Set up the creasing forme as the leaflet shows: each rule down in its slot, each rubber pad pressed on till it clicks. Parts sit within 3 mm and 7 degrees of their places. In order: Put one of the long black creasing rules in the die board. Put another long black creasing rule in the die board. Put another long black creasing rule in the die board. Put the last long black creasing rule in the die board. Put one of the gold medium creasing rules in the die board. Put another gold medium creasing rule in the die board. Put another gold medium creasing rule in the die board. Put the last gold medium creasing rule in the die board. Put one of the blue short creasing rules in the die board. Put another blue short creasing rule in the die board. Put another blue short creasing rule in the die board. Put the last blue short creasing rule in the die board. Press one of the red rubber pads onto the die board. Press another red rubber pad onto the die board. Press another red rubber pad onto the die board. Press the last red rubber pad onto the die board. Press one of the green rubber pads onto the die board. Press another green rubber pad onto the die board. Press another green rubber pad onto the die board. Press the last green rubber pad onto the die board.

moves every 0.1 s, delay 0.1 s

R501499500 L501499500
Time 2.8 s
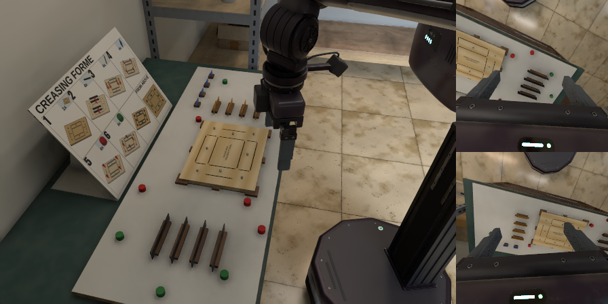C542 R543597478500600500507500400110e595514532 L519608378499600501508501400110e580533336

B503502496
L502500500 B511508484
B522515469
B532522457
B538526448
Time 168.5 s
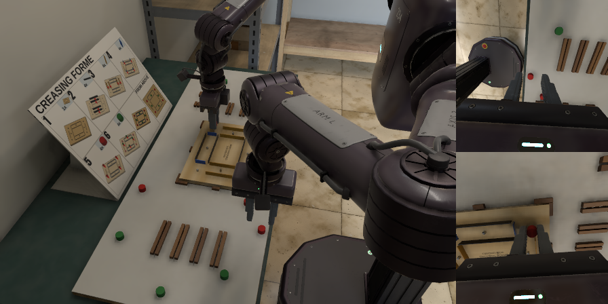C542 R488668467500600500525500597017e541565508 L513647365501600501403501524032e539558300

hold
hold
R501501500
R501502499
hold
hold
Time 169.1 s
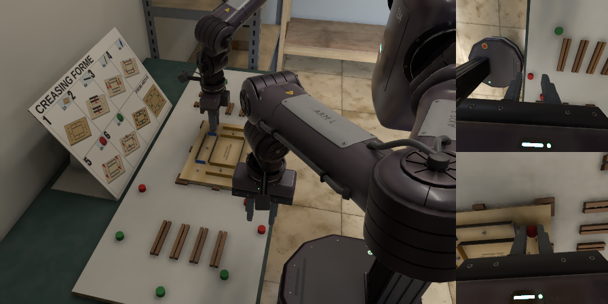C542 R488669466500600500525500597017e541565507 L513647365501600501403501524032e539558300

hold
R501500501
R501501500
R501502500
R501501501
R501501501
R501502501
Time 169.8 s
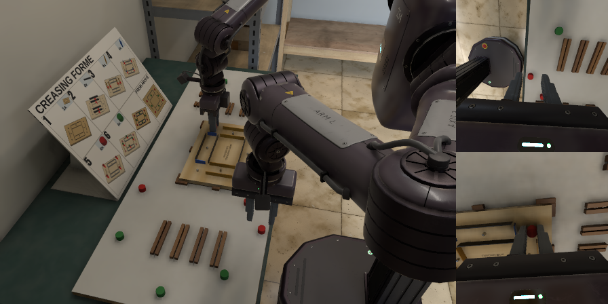C542 R488670466500600500525500597017e541566507 L513647365501600501403501524032e539558300

R501503501
R501504501
hold
R501500501
hold
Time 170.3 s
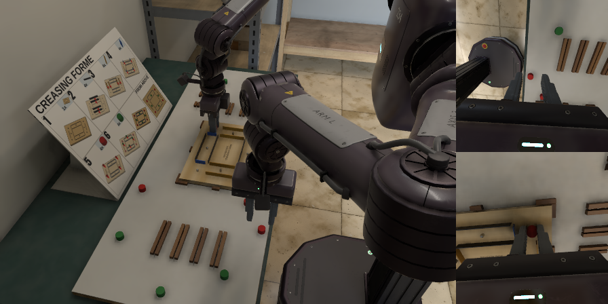C542 R488671466500600500525500597017e541567507 L513647365501600501403501524032e539558300

hold
R501501501
R501502501
R502503501
R502504500
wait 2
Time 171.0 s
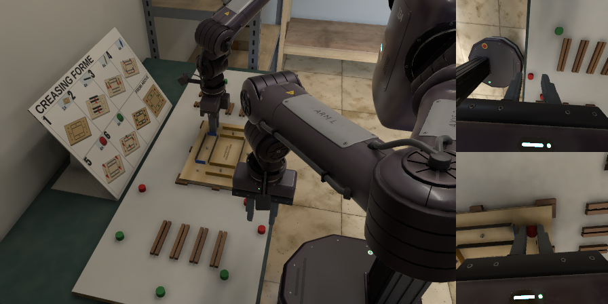C542 R488671466500600500525500597017e541567506 L513647365501600501403501524032e539558300

R502503500
R502501500
R502499500
R502498500
R502497501
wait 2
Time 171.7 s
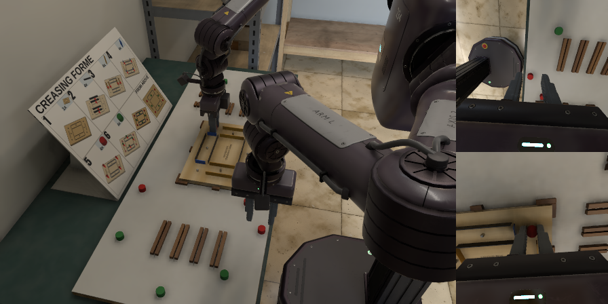C542 R488670466500600500525500597017e541567507 L513647365501600501403501524032e539558300

hold
R501498500
R501496500
R501494500
R501495500
R502497501
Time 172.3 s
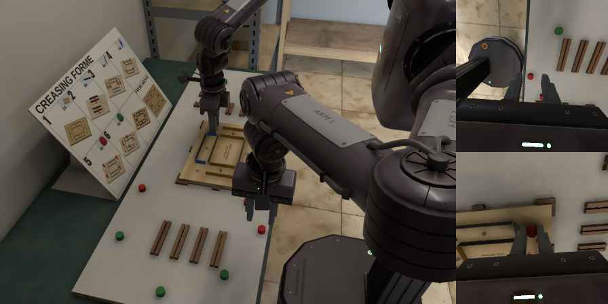C542 R488669466500600500525500597017e541566507 L513647365501600501403501524032e539558300

R502499501
R501501501
R501503500
R501503500
R501503501
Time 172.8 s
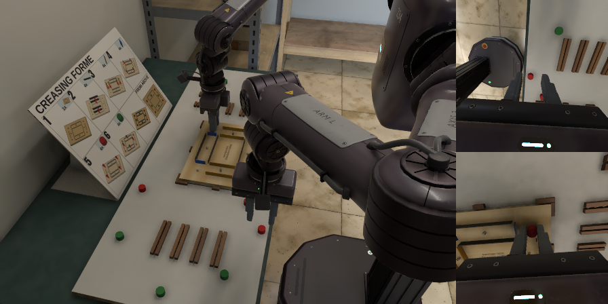C542 R488669466500600500525500597017e541566507 L513647365501600501403501524032e539558300

R501503501
R501504501
R501504501
R501503501
R501503500
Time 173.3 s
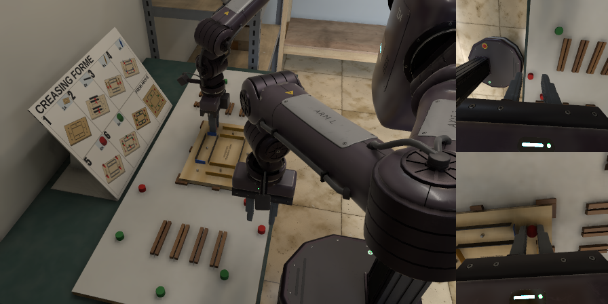C542 R488671466500600500525500597017e541567507 L513647365501600501403501524032e539558300

R501505500
R501506500
R501507501
hold
hold
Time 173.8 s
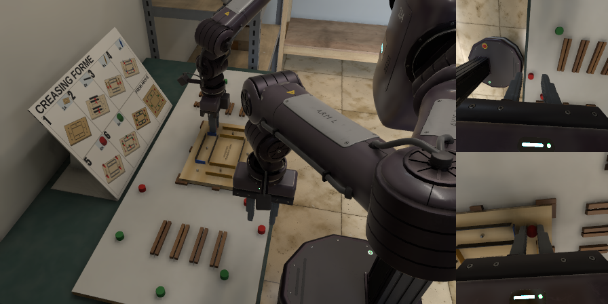C542 R488671466500600500525500597017e540567506 L513647365501600501403501524032e539558300

hold
R501505500
R501503500
R502501501
R502499501
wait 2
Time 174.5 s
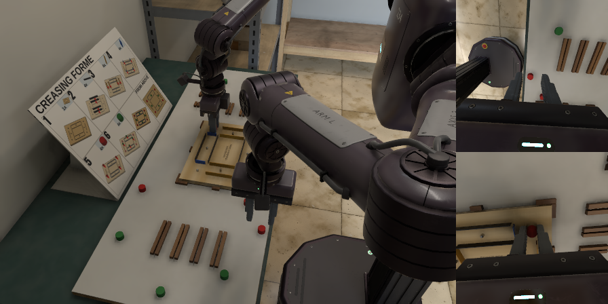C542 R488671466500600500525500597017e541567507 L513647365501600501403501524032e539558300

R502499500500500501509
hold
R501499501
hold
R501499501500500500509
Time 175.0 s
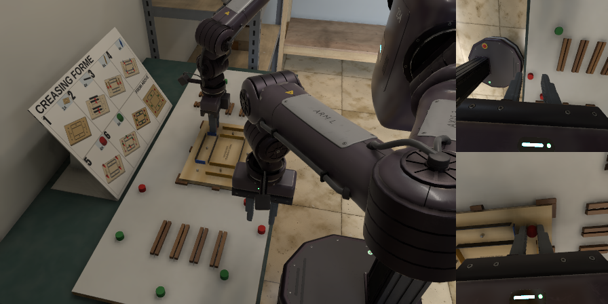C542 R488671466499600500525500597017e541567507 L513647365501600501403501524032e539558300

hold
R501499501500500500509
hold
R502499501
R502498500
R501497500
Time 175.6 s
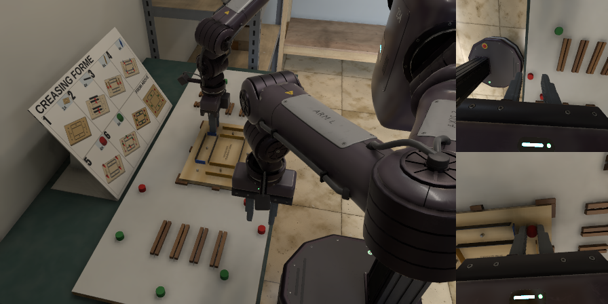C542 R488670466500600500525500597018e541567507 L513647365501600501403501524032e539558300

R501497501
hold
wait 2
R501498500500500500490
R501496500
R501495500
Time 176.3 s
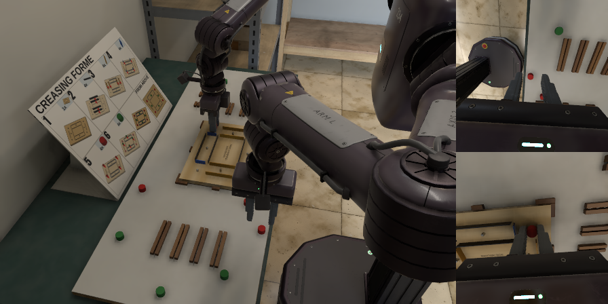C542 R488669466500600500525500597018e541566507 L513647365501600501403501524032e539558300

R501496501
hold
hold
R502501500
R502502500
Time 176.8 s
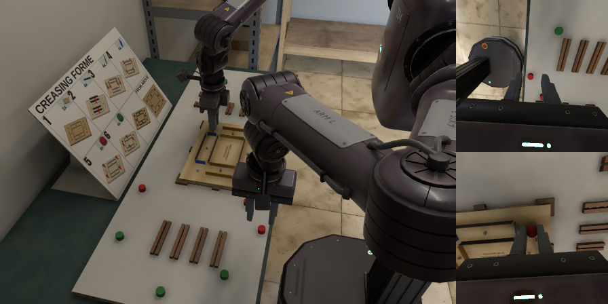C542 R488668466500600500525500597017e541565507 L513647365501600501403501524032e539558300

R502502500
R501502501
hold
hold
hold
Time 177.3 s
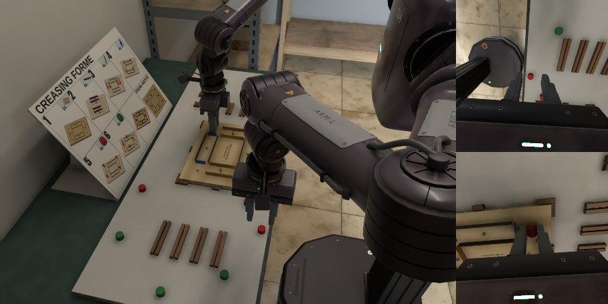C542 R488669466500600500525500597017e541566507 L513647365501600501403501524032e539558300

R501500500
R501501501
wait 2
R501501501
hold
R501500500
hold
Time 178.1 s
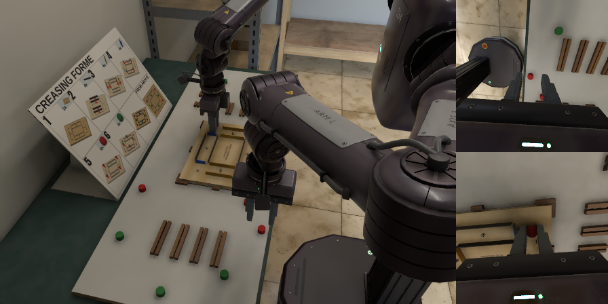C542 R488670466500600500525500597017e541567507 L513647365501600501403501524032e539558300

hold
R502500500
R502501500
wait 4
R501501500
hold
hold
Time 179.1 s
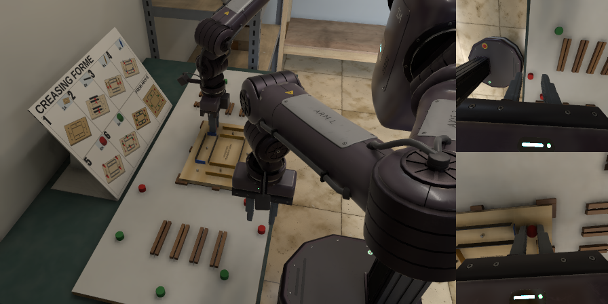C542 R488671466500600500525500597017e541567507 L513647365501600501403501524032e539558300

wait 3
R501500501
hold
hold
R502502500
R502503500
R502504500
R502506500
hold
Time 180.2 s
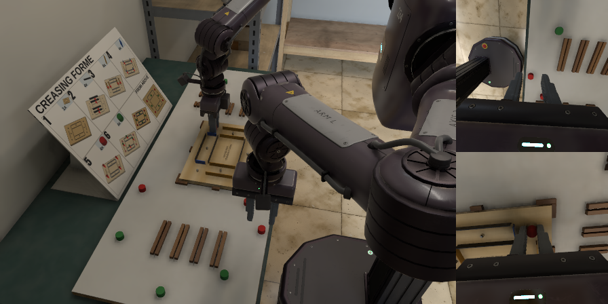C542 R488671466500600500525500597017e541567507 L513647365501600501403501524032e539558300

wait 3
R502504500
R502503500
R502502500
R502501500
R502500500
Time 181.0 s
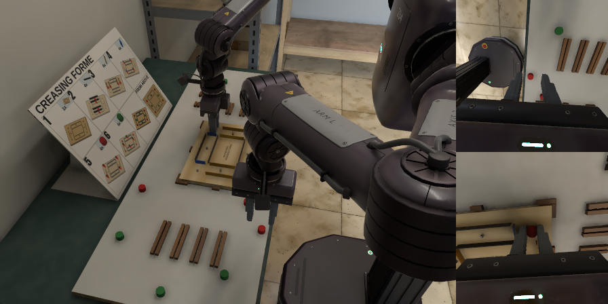C542 R488671466500600500525500597017e541567507 L513647365501600501403501524032e539558300

R502500500500500500515
R502500500500500500507
hold
hold
hold
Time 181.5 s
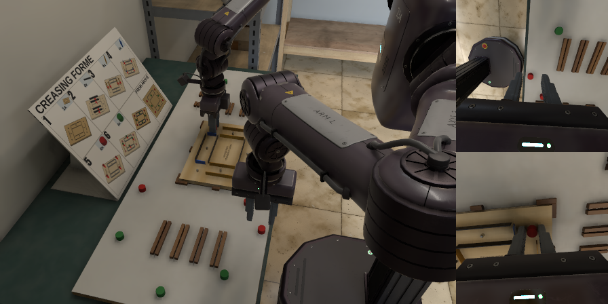C542 R488671466500600500525500597029e541567507 L513647365501600501403501524032e539558300

hold
hold
hold
hold
hold
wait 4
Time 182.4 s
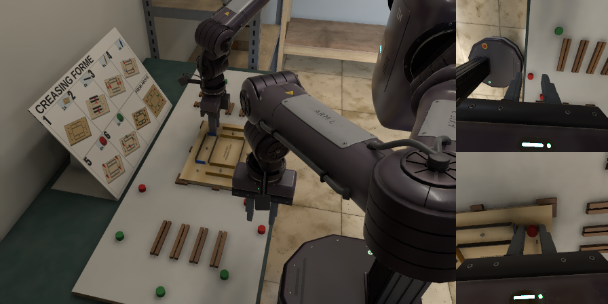C542 R488671466500600500525500597024e541567507 L513647365501600501403501524032e539558300

R501499501
R501498501
R501496501
R501495501e499495497
hold
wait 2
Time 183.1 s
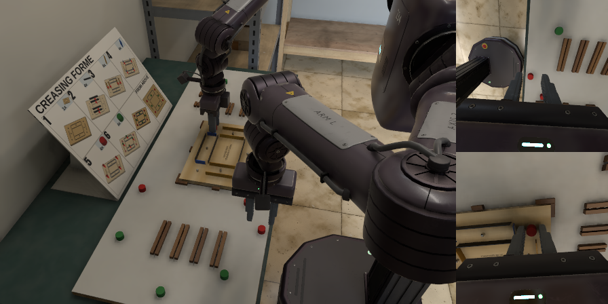C542 R488670466500600500525500597024e541566507 L513647365501600501403501524032e539559300

R501499501500500500476
hold
hold
hold
hold
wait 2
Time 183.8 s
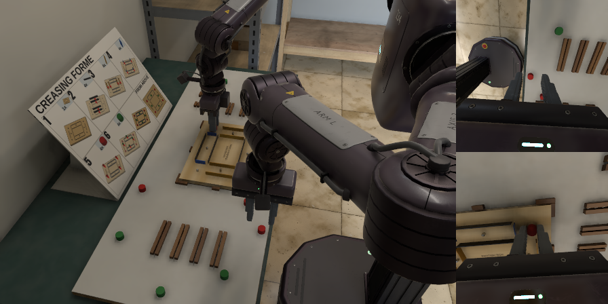C542 R488669466500600500525500597017e541565506 L513647365501600501403501524032e539559300

hold
R502501500
R501502500
R501503500
R501504500
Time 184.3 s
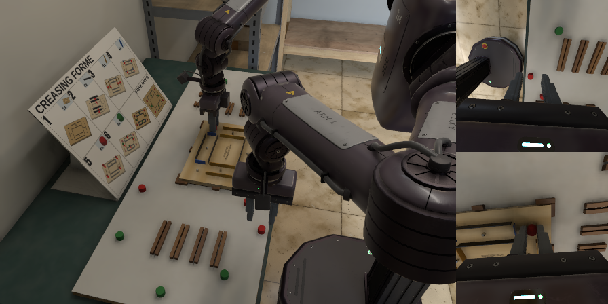C542 R488669466500600500525500597017e541565506 L513647365501600501403501524032e539559300

R501505500
R502506500
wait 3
R502505500
R502503500
R502502500
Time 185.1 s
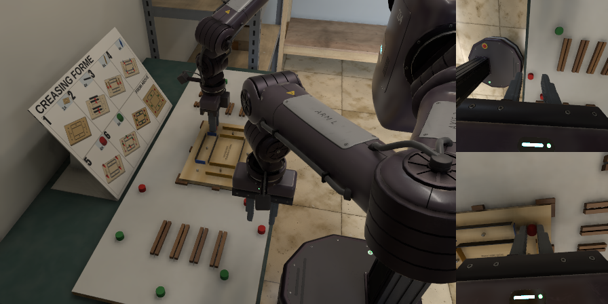C542 R488669466500600501525499597017e540566506 L513647365501600501403501524032e539559300

R501500500
hold
hold
R501500500500500500509
hold
hold
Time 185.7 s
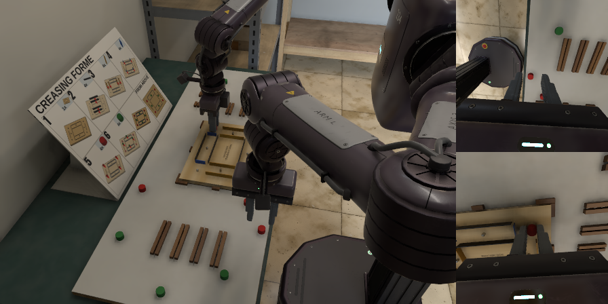C542 R488669466500600501525499597017e540566506 L513647365501600501403501524032e539559300

hold
R501500500499500500509
hold
R501499500500500501509
hold
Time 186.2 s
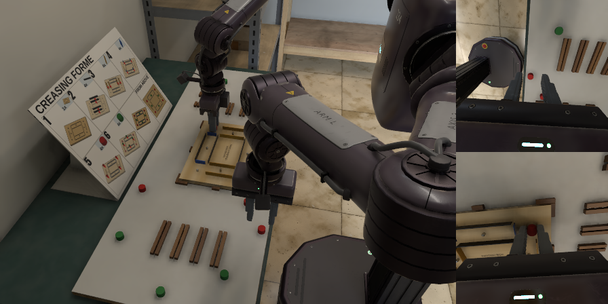C542 R488669466500600500525500597018e540566506 L513647365501600501403501524032e539559300

R502498500
hold
R501497500
hold
hold
hold
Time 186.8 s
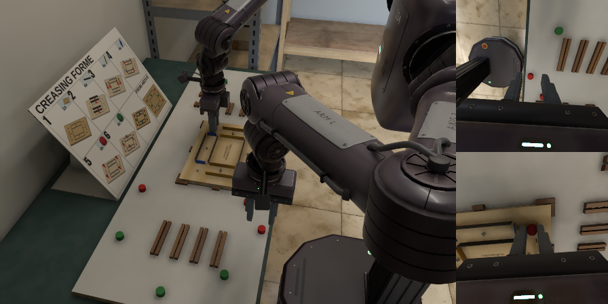C542 R488669466500600501525499597018e541565506 L513647365501600501403501524032e539559300

hold
R502498500499500500514
R502498500499500500506
hold
hold
hold
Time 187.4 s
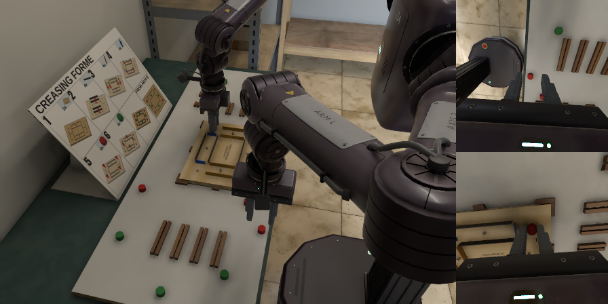C542 R488669466500600500525500597018e541565507 L513647365501600501403501524032e539559300

hold
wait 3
R501500501
hold
hold
R502494501
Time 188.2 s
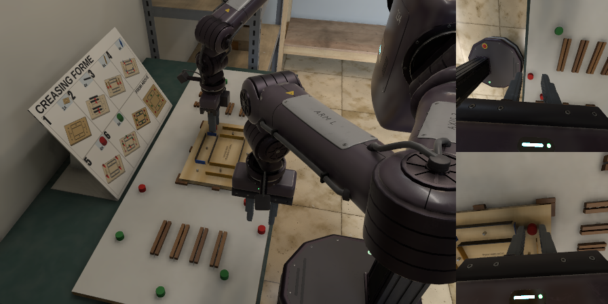C542 R488669466500600500525500597024e541565507 L513647365501600501403501524032e539559300

R502489501500500500506
R502486502500501500500
R502486505500503500500
R503488514500509500500
R503490522500514500500
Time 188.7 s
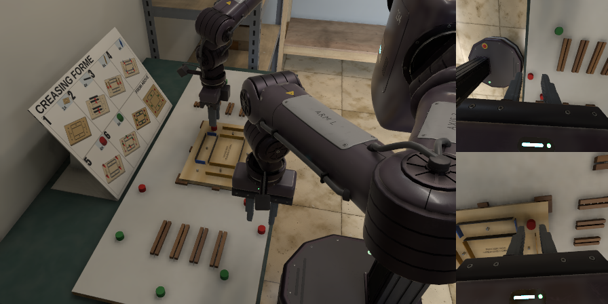C542 R488663467500600500527500596030e542562508 L513647365501600501403501524032e539559300

R503494527500516500500
R504498529500517500500
R504500527500518500500
R504500525500518500500
R504499524500518500500
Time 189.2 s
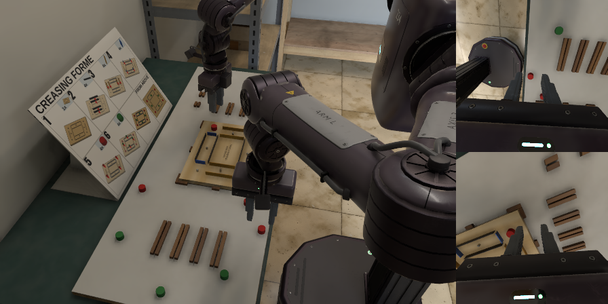C542 R489661481500600500556500583030e548563517 L513647365501600501403501524032e539559300

R504499524500517500500
R504500524500517500500
R504500524500518500500
R504500524500518500500e507499507
R504500524500518500500
